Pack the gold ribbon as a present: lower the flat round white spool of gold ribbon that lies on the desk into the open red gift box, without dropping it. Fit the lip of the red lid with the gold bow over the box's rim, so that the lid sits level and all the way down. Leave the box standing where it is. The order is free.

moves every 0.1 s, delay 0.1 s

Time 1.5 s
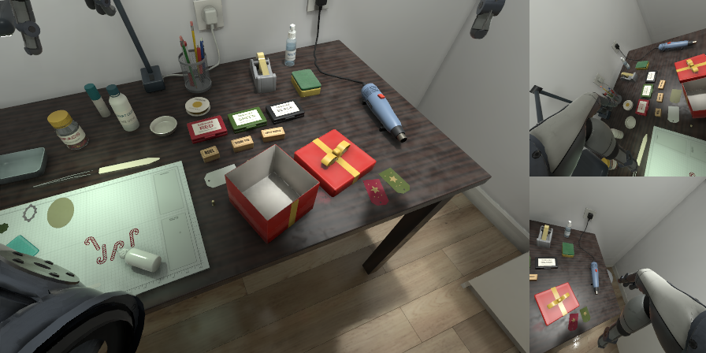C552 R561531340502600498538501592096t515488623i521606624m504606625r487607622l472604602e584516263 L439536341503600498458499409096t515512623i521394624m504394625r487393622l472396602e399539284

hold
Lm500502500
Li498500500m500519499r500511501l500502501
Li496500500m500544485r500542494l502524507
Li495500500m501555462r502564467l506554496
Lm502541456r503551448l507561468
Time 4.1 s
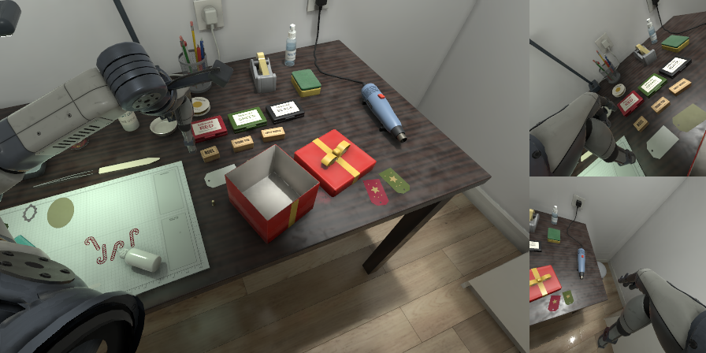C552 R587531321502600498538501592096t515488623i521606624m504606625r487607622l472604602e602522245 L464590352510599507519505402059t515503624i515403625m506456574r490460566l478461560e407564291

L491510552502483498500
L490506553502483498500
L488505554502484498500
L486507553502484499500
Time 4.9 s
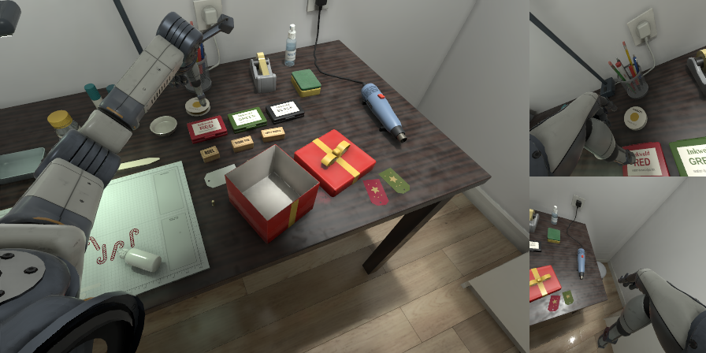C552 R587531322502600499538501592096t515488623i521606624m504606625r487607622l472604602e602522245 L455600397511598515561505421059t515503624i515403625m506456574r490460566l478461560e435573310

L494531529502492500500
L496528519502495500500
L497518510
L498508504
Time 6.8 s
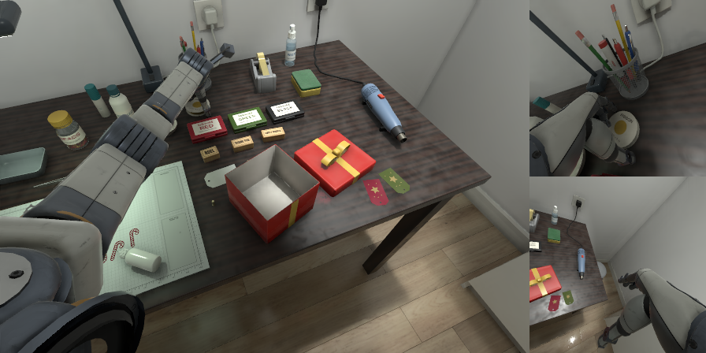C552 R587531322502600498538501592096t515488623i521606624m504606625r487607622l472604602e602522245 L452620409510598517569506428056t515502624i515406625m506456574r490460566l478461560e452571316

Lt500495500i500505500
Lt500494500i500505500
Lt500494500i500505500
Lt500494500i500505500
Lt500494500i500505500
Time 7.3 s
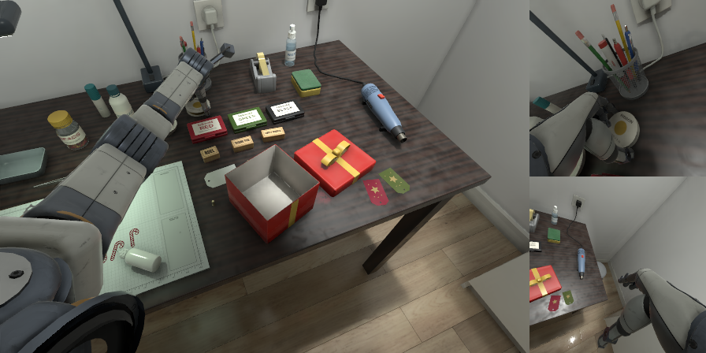C552 R587531322502600498538501592096t515488623i521606624m504606625r487607622l472604602e602522245 L452620409510598517569506428048t515497624i515413625m506456574r490460566l478461560e452571316

Lt500498500i500501500
Lt500492500i501506500m500500499r500500499l500500499
Lt500486500i501512500m500500497r500500497l501500497
Lt500483500i501515499
L500496501t501484500m500500497r500500497l501499497
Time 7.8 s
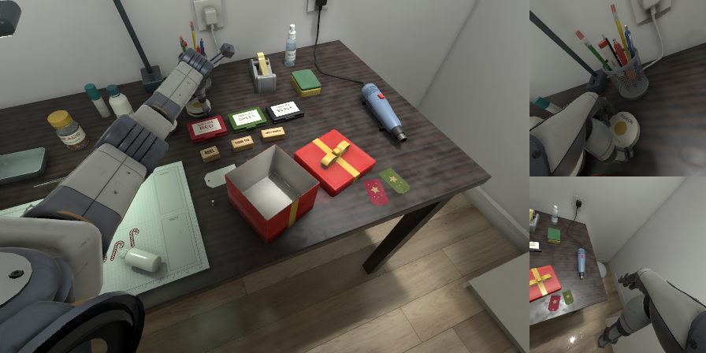C552 R587531322502600498538501592096t515488623i521606624m504606625r487607622l472604602e602522245 L452620409510598517569506428044t515495624i515415625m506456572r490460564l479461558e452571316

L500488501t501483500i501515499m500500497r500500497l501500497
L500481501m500500497
L500479500m500500497r500500497l500500498
L500484501
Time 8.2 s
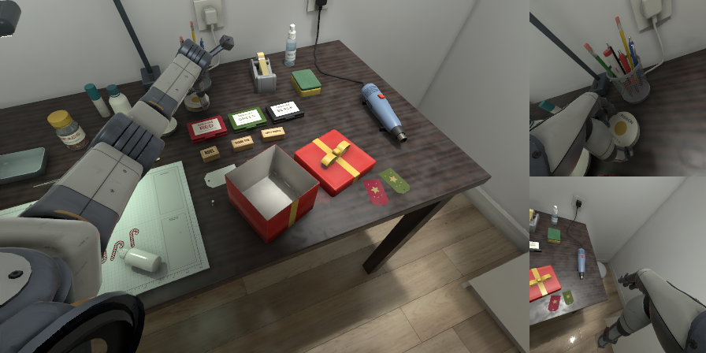C552 R587531322502600498538501592096t515488623i521606624m504606625r487607622l472604602e602522245 L452614409509598518569506428044t515494624i515415625m506456568r490460561l479461555e450570316

Lm500500497r500499497l500500498
L500499500
Lm500500497l500499498
hold
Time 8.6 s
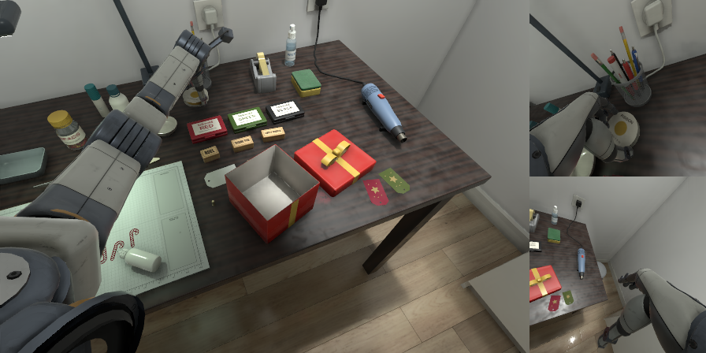C552 R587531322502600498538501592096t515488623i521606624m504606625r487607622l472604602e602522245 L452612409509598518569506428044t515494624i515415625m506456565r490459558l479461553e450569316

L502495497m500499498r499499499
L505486492500501500500
L509476485500504500500r500499499l500499499
L513467480500507500500
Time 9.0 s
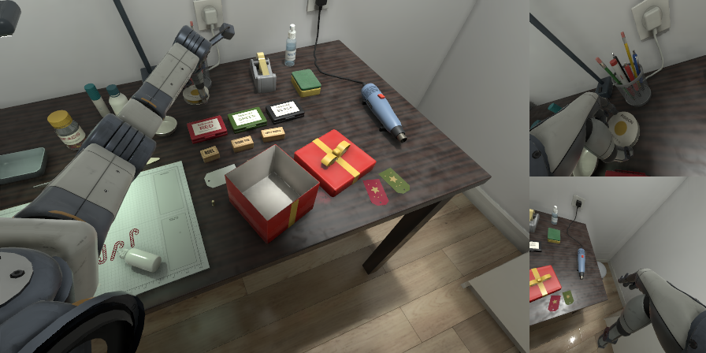C552 R587531322502600498538501592096t515488623i521606624m504606625r487607622l472604602e602522245 L454607407510598518568507427044t515494624i515415625m506455563r490459557l478459552e447570315

L517464475500509500500
L520466471499511500500r500498499
L522473467499513500500
L525480463499514499500e481503491
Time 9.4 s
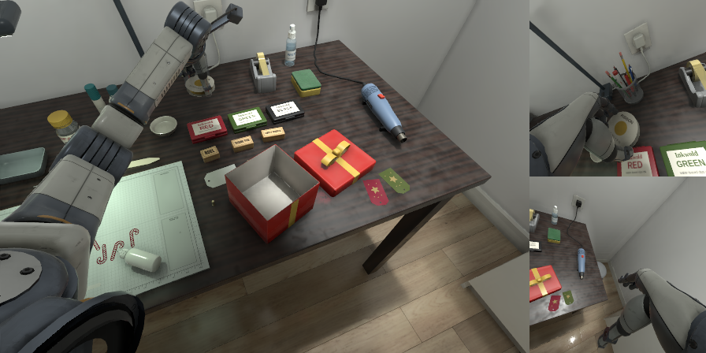C552 R587531322502600498538501592096t515488623i521606624m504606625r487607622l472604602e602522245 L460594397511598517559507419044t515494624i515415625m506455563r490458556l478458551e439573312

L526487460499515499500e482503490
L526493458499515500500e485506489
L527497457499515500500e488507490
L528499458499515500500e491506492
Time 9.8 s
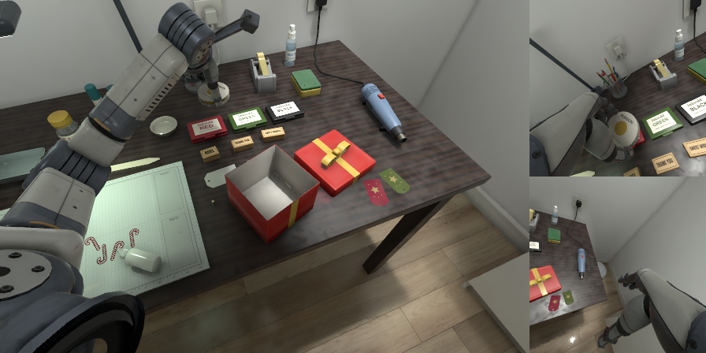C552 R587531322502600498538501592096t515488623i521606624m504606625r487607622l472604602e602522245 L473587377515598514538507408044t515494624i515415625m506455563r490457556l478458551e431575307

L529499458499515500500
L529499458499515500500
L528499457499515499500
L527499457499514499500
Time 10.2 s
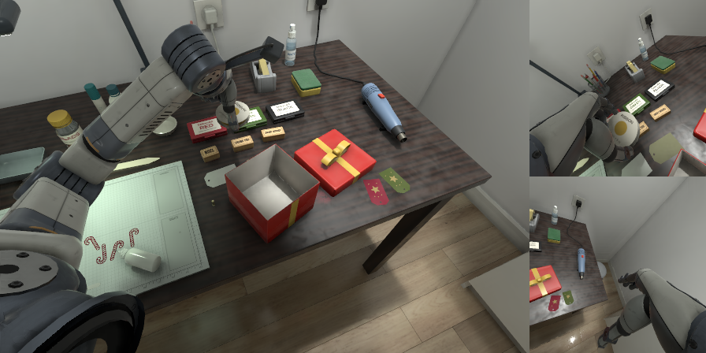C552 R587531322502600498538501592096t515488623i521606624m504606625r487607622l472604602e602522245 L485586358517598510516507402044t515494624i515415625m506455563r490457556l478458551e428577304

L528499457499513500500
L529500457499513500500e512505503
L529501458499511499500e510498507
L528503458499508499500e510491511
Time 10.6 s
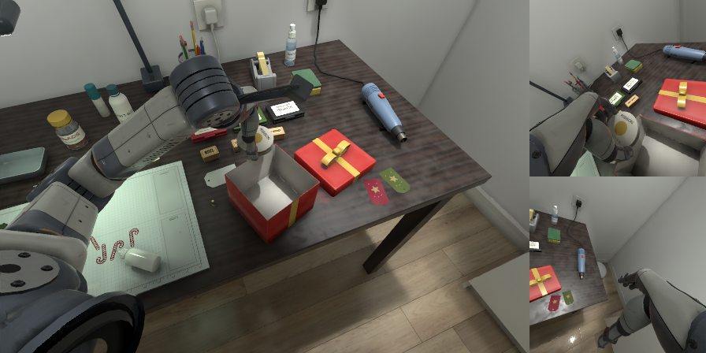C552 R587531322502600498538501592096t515488623i521606624m504606625r487607622l472604602e602522245 L498586339519598506496507400044t515494624i515415625m506455563r490457556l478458551e431580304

L523507464499506500500e510490511
L516511475e508497506
L509511486e506502501
L504505495
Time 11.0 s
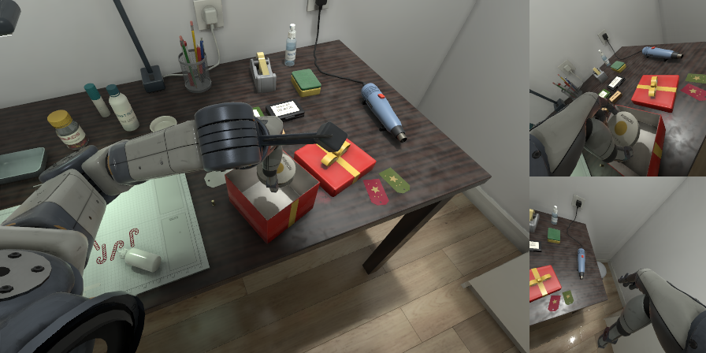C552 R587531322502600498538501592096t515488623i521606624m504606625r487607622l472604602e602522245 L506590325520598505490507401044t515494624i515415625m506455563r490457556l478458551e435578308

hold
hold
L500511501
L501523501
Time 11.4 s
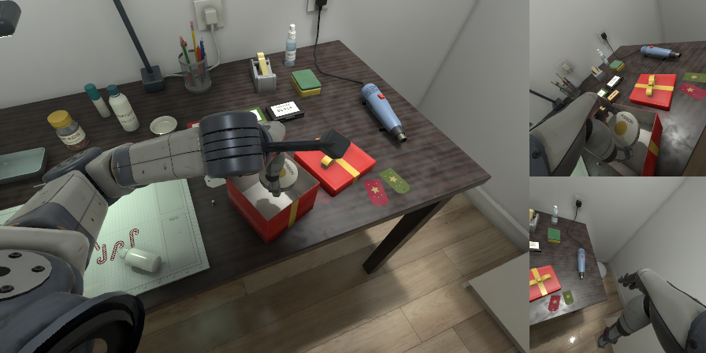C552 R587531322502600498538501592096t515488623i521606624m504606625r487607622l472604602e602522245 L507591324520598504490506401044t515494624i515415625m506455563r490457556l478458551e436578307

L500532500
L500535500
L500535500
L500534501
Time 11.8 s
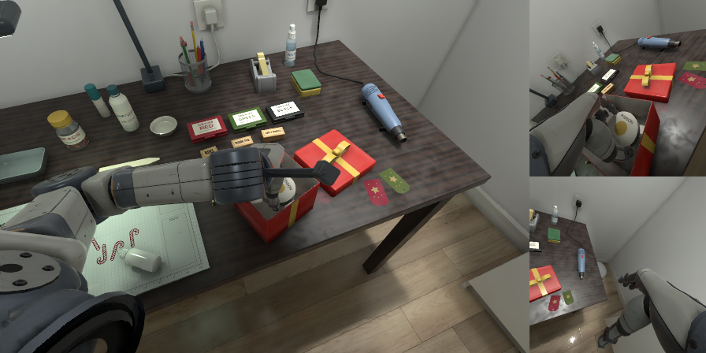C552 R587531322502600498538501592096t515488623i521606624m504606625r487607622l472604602e602522245 L507606325520598504490506401044t515494624i515415625m506455563r490457556l478458551e431582302

L499530501
L499523500
L500516499
L500512500
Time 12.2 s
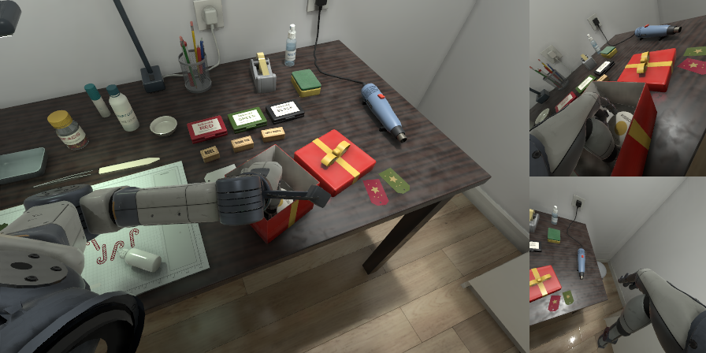C552 R587531322502600498538501592096t515488623i521606624m504606625r487607622l472604602e602522245 L507617325520598504490506401044t515494624i515415625m506455563r490457556l478458551e428585297

L500506500e498499500
Lt503483499e499498502
hold
hold
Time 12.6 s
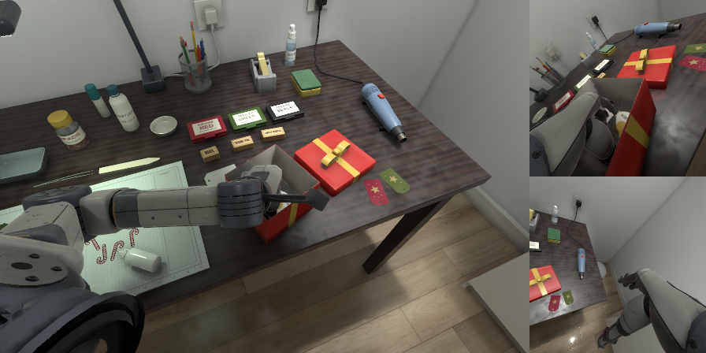C552 R587531322502600498538501592096t515488623i521606624m504606625r487607622l472604602e602522245 L507619325520598504490506401044t515494624i515415625m506455563r490457556l478458551e428585297

Lt501487500i500512500
Lt500496500i500504500
Lt500501500i500499500
Lt500504500i501497500
Lt500505500i500496500
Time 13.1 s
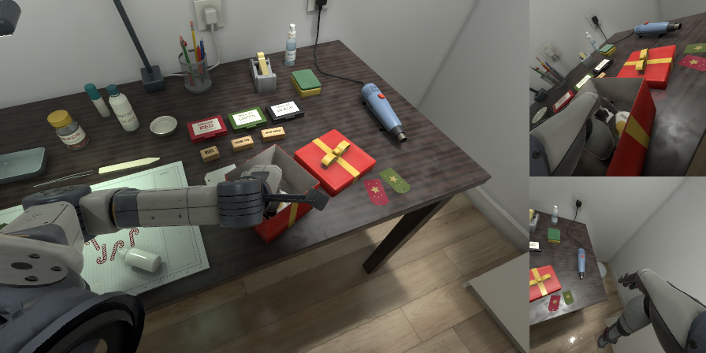C552 R587531322502600498538501592096t515488623i521606624m504606625r487607622l472604602e602522245 L507619325520598504490506401045t515495624i515414625m506455563r490457556l478458551e427585297

Lt500508500i500492500m500501505r500502504l500501504
Lt500509500m500502507l500501503
Lt499508500i500497500m500502508r500502507l501502506
L500501499t499506500m500500506r500501504l500500503
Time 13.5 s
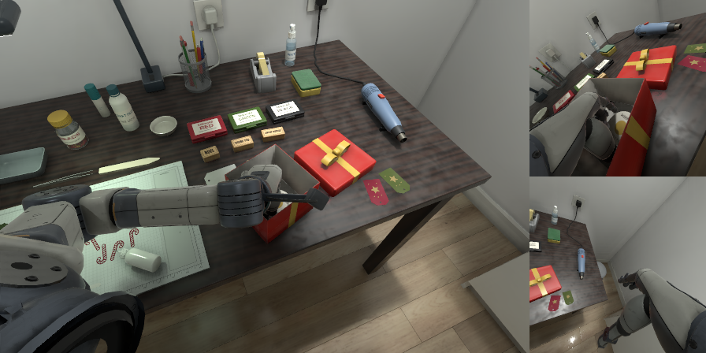C552 R587531322502600498538501592096t515488623i521606624m504606625r487607622l472604602e602522245 L507619325520598504490506401054t516500625i515406626m506457567r490458559l478459553e427585297

L500494499t499504499m500499504r500500504l500500503
L500483500r500500502l500500502
L500468500t500496500r500500502
L500457500t500495500m500500501r500500502
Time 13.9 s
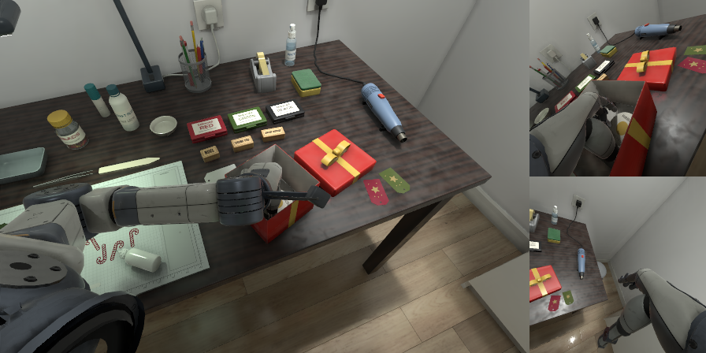C552 R587531322502600498538501592096t515488623i521606624m504606625r487607622l472604602e602522245 L507616325520598504490506401060t514506624i515406626m506457573r490459564l478460557e428585298

L501450501500498500500l501500501e517488520
L504449503499496501500t500497500r500501501e527485525
L513461510498493502500e535479529
L521476517498490502500l500501501e534465532
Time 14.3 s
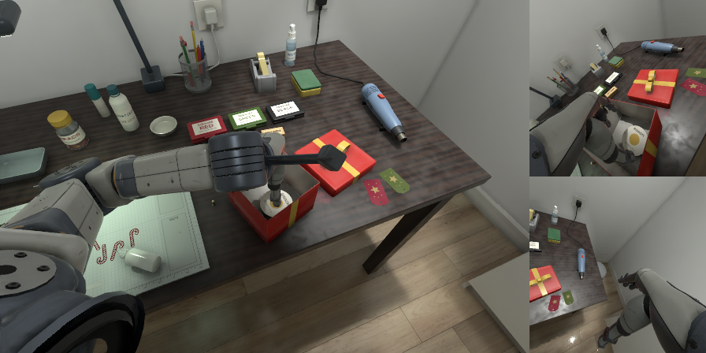C552 R587531322502600498538501592096t515488623i521606624m504606625r487607622l472604602e602522245 L507595325520598504493506400055t515501624i515406626m506457574r490459566l479460559e436580306

L526484522498487503500e534456530
L531491527498484503500e540459523
L535497528498482503500e545468514
L536501529497482503500e547471509
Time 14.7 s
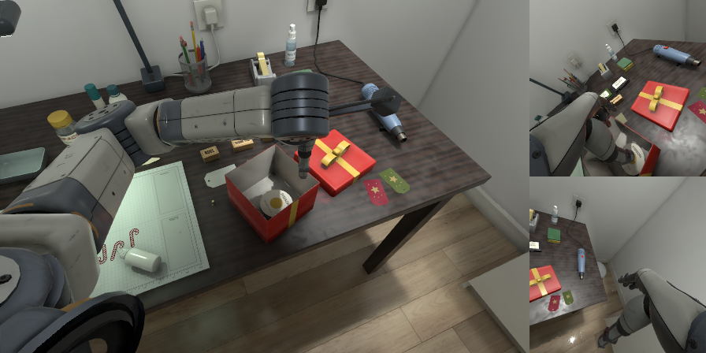C552 R587531322502600498538501592096t515488623i521606624m504606625r487607622l472604602e602522245 L518587335514599504512503401054t515500624i515406626m506457574r490460566l479461560e452564319

L534504529498482503500e546472504
L532508528498483503500e546475498
L530512526498484502500e545479493
L527521523498485502500e544490488
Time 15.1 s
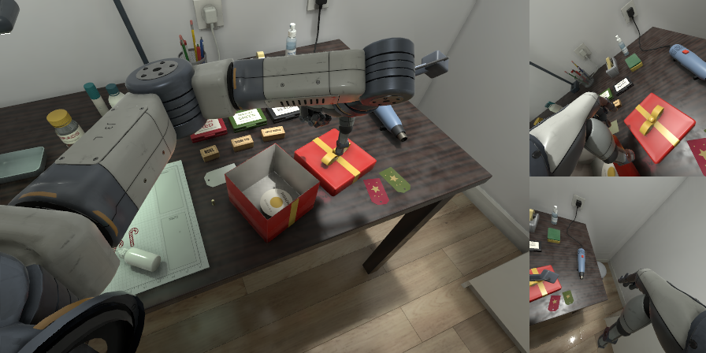C552 R587531322502600498538501592096t515488623i521606624m504606625r487607622l472604602e602522245 L533589348508600503538500408054t515500624i515406626m506457574r490460566l479461560e473551320

L523529519499487502500e543505484
L515531511499490501500e532512485
L507532504499494501500
L502523501500498500500
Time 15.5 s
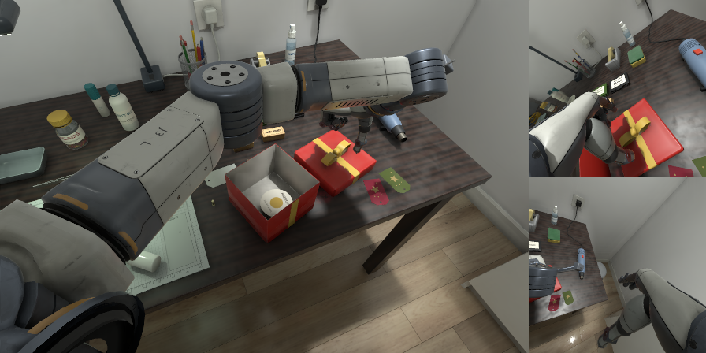C552 R587531322502600498538501592096t515488623i521606624m504606625r487607622l472604602e602522245 L542599356504600501557499418054t515500624i515406626m506457574r490460566l479461560e491550314

hold
L500502500
hold
Lt500498500
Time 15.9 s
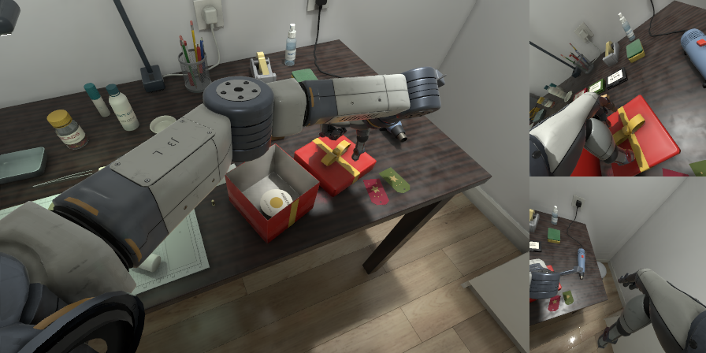C552 R587531322502600498538501592096t515488623i521606624m504606625r487607622l472604602e602522245 L543605356504600501558499419054t515500624i515406626m506457574r490460566l479461560e492553313

L500505499t500487500i500511500
L500512499
L500516499t500488500i500510500
L500516499t500490500i500511500
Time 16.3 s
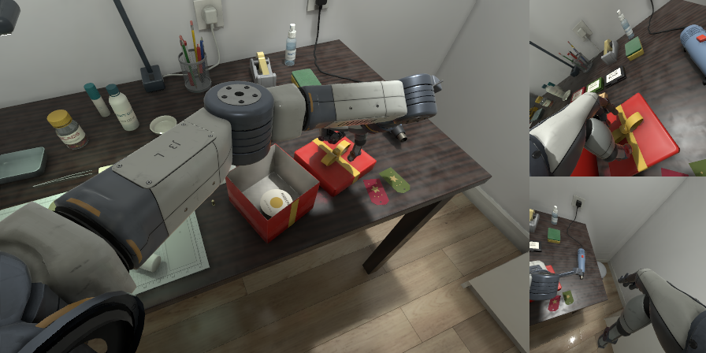C552 R587531322502600498538501592096t515488623i521606624m504606625r487607622l472604602e602522245 L543609356504600501558499419038t515489624i515416626m506457574r490460566l479461560e492555313

L500511500t500498500i500503500
Lt501493499i501507499m500500498r500499498l500499498
Lt500498500i500503500m500499500r499500500l500499500
Lt500501500i500501500m500500501
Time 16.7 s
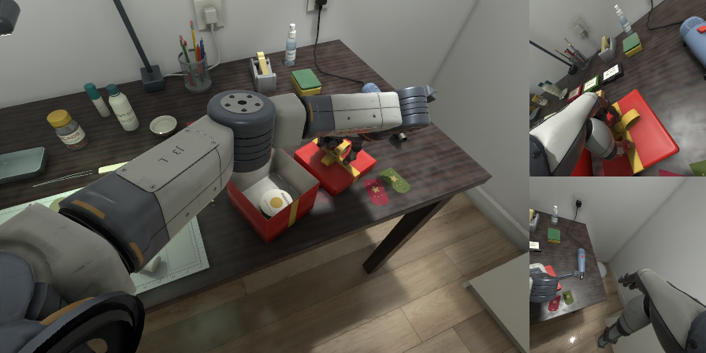C552 R587531322502600498538501592096t515488623i521606624m504606625r487607622l472604602e602522245 L543613356504600501558499419029t515483624i515422625m506457574r490460565l479461559e493557312

Lt500497500i500505500m500500501l501500500
Lt500496500r500500501l500501500
Li500505500
Lt500497500i500505500
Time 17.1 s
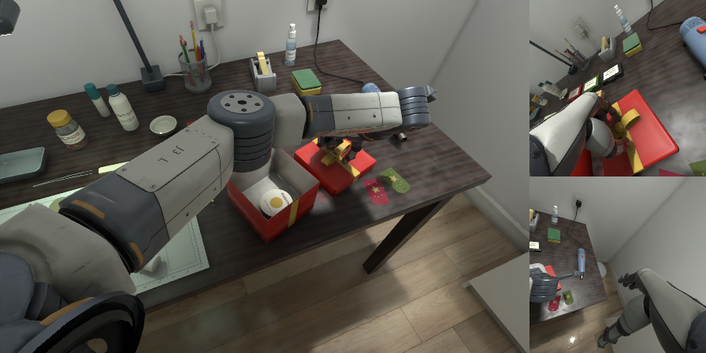C552 R587531322502600498538501592096t515488623i521606624m504606625r487607622l472604602e602522245 L543612356504600501558499419021t515479624i515428625m506456574r490460566l478461559e493557312

Lt500497500
Lt500497500i500505500l501500500
Lt500497500i500505500
Lt500497500i500505500
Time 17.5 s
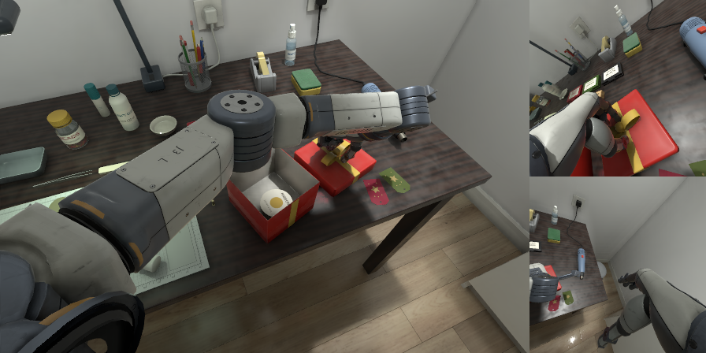C552 R587531322502600498538501592096t515488623i521606624m504606625r487607622l472604602e602522245 L543612356504600501558499419016t515475624i516433626m506456574r490460566l479461559e493557312

Lt500497500i500505500
Lt500496500i500505500
Lt500496500i500505500
Lt500496500i501506500
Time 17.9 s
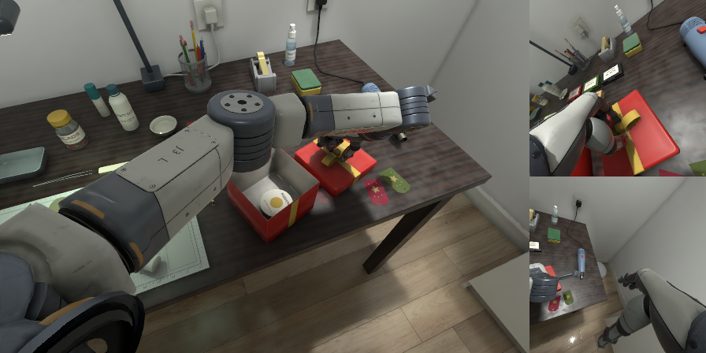C552 R587531322502600498538501592096t515488623i521606624m504606625r487607622l472604602e602522245 L543612356504600501558499419009t515472624i516439626m506456574r490460566l479461559e493557312

Lt500496500i501506500
Lt499500500i500502499
Lt500495498i501507497m500500499r500500499
Lt501489496i502511495m500500497r500500497l500500498
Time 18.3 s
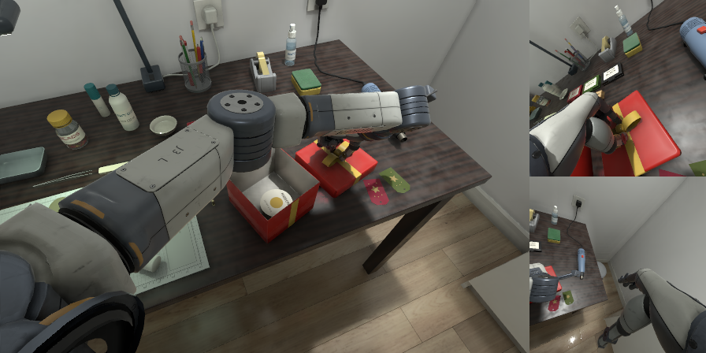C552 R587531322502600498538501592096t515488623i521606624m504606625r487607622l472604602e602522245 L543612356504600501558499419007t515471625i516442626m506456574r490460566l479461559e493557312

Lt501485496i502514495l501500497
L500494500i502512495m500500497r500500497
L501484500t502486496m500500497r500500497l501499497
L501478500i502513495m500500497r500500497
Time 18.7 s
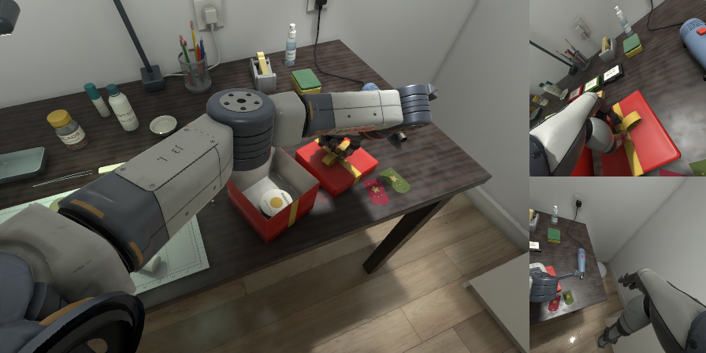C552 R587531322502600498538501592096t515488623i521606624m504606625r487607622l472604602e602522245 L543611356504600501558499419004t515469624i516443625m506456571r490460563l479461557e493557312

L500477500m500500497r500500497l500500498
L499483500m500500497r500500497l500500498
hold
Lm500500497r500499497l500499498
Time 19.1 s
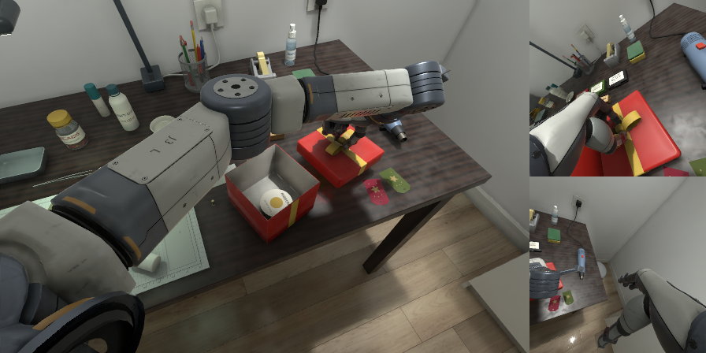C552 R587531322502600498538501592096t515488623i521606624m504606625r487607622l472604602e602522245 L543602356504600501558499419004t515469624i516443625m506456567r490460560l479460554e492553313

L500500501
Lm500500497l500499498
L500491500
L500479500501499500500m500499498r500499499l500499499
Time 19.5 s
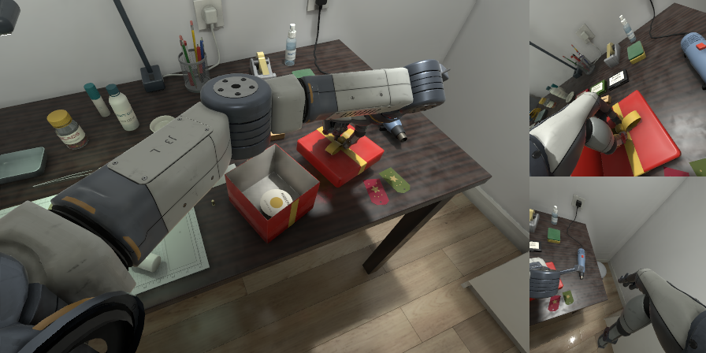C552 R587531322502600498538501592096t515488623i521606624m504606625r487607622l472604602e602522245 L543602356504600501558499419004t515469624i516443625m506456564r490459557l478459552e492553313

L499465501e499479502
L499453501501499500500
Re500499499 L490454493502499500500r499498499e488472507
L476465481503499500500e470473513
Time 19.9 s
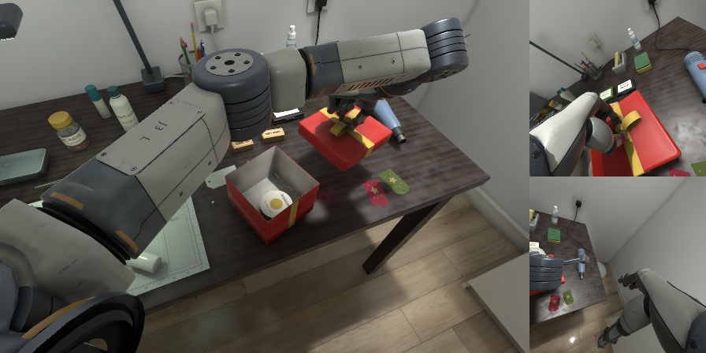C552 R587532322502600498538501592096t515488623i521606624m504606625r487607622l472604602e602522244 L542586356504600503559500420005t515469624i516443625m506455563r490459556l478459551e492546314

L464479473503498500500e460474514
L459490467502498500500e458474510
L457498464502498500500e460475505
L455500464502498501500e462474501
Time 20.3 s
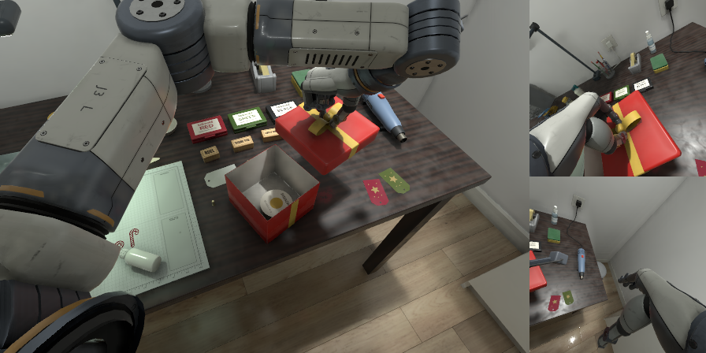C552 R587531322502600498538501592096t515488623i521606624m504606625r487607622l472604602e602521244 L527577344505599509561504421005t515469624i516443625m506455563r490457556l478458551e476533319

L455501464501498501500e465472497
L458503466500498501500e470472493
L465509471500499501500e478478493
L476514480e489487495
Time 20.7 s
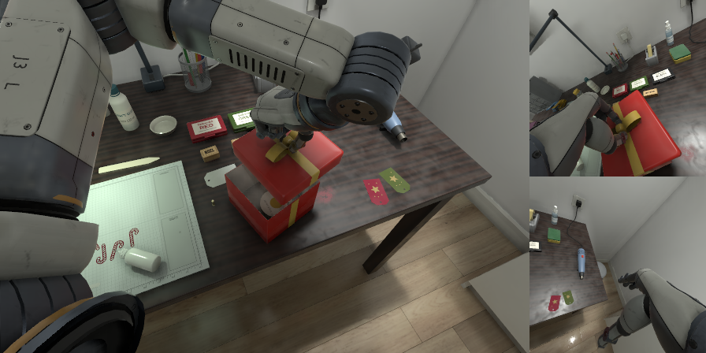C552 R587531322502600498538501592096t515488623i521606624m504606625r487607622l472604602e602521244 L508578329504599512562507422005t515469624i516443625m506455563r490457556l478458551e461521318

L487513489499499500500e496493498
L495507496
hold
hold
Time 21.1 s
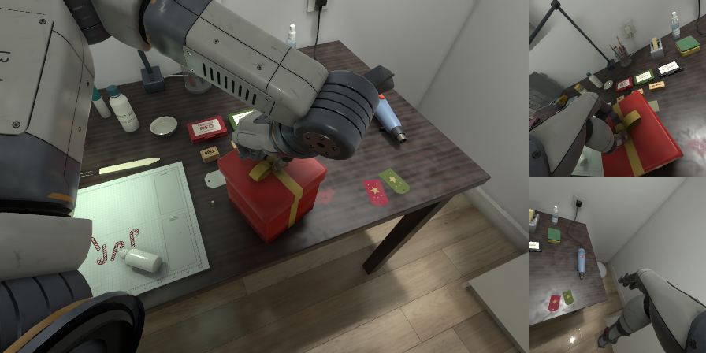C552 R587532322502600498538501592096t515488623i521606624m504606625r487607622l472604602e602522244 L503583324504599512563507423005t515469624i516443625m506455563r490457556l478458551e457518317

L501501500
L501506499500500501500e505497498
L500512498e509495497
L500513498e508498499
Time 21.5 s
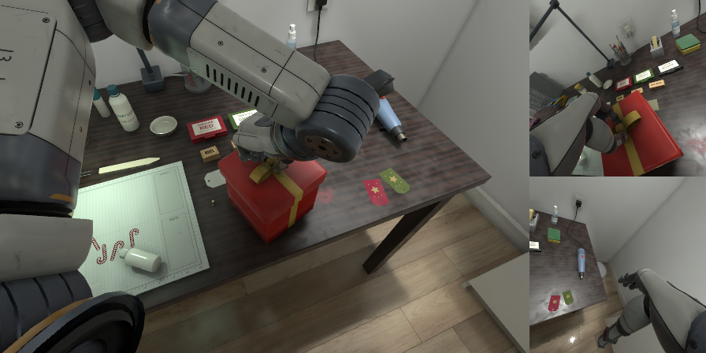C552 R587531322502600498538501592096t515488623i521606624m504606625r487607622l472604602e602521244 L503584324503599512563507423005t515469624i516443625m506455563r490457556l478458551e458517317

L500512499
L500508502
L500503505
L500500506
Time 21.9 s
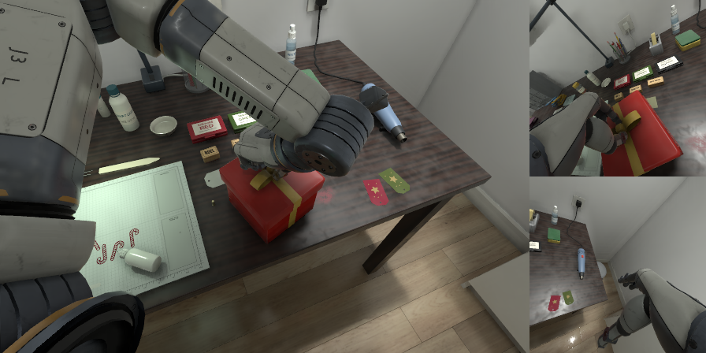C552 R587531322502600498538501592096t515488623i521606624m504606625r487607622l472604602e602521244 L503588324503599512563507423005t515469624i516443625m506455563r490457556l478458551e461518317

L500499506
L500500506499500500500
L500501506
L501503505498500501500
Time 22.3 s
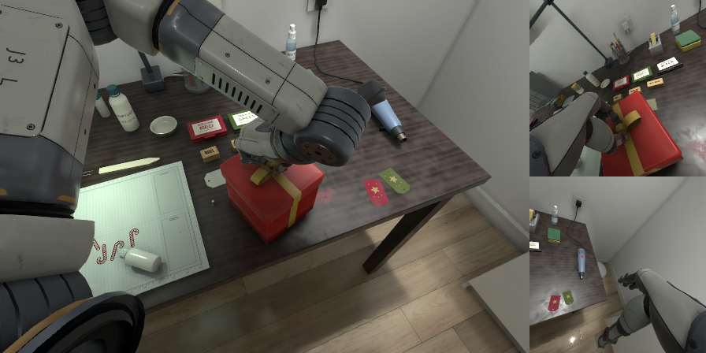C552 R587531322502600498538501592096t515488623i521606624m504606625r487607622l472604602e602521244 L503589327503599511563506423005t515469624i516443625m506455563r490457556l478458551e460518317

L502505504496500501500
L501507503495500500500
L501508502495500500500
L500508500496500500500
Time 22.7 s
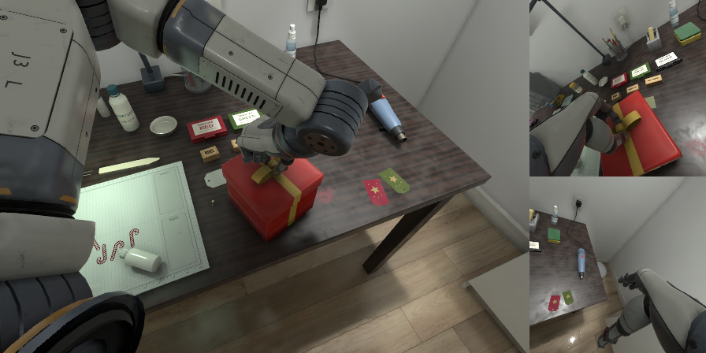C552 R587531322502600498538501592096t515488623i521606624m504606625r487607622l472604602e602521244 L504591329503600505563502422005t515469624i516443625m506455563r490457556l478458551e459520318

L500508499497500500500
L499508498
L500506497
L500504497
